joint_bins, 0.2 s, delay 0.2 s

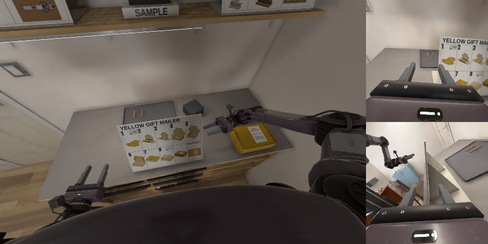R joints 62 57 -102 72 -25 73 -123, 454 -196 978, -13 97 -19, 88 3 -47, 59. L joints -6 86 -92 130 84 -1 -135, 314 319 1028, 97 -6 -23, -6 -100 0, 60. Torso joints 850. Base. Head -9 54. Camera 126 -11 1551, 57 -9 -81, -15 -99 0

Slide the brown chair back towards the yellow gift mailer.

100 154 151 160 156 97 146 162 129 128 128 128 127 127 129 140 128 128 128 128 128 128
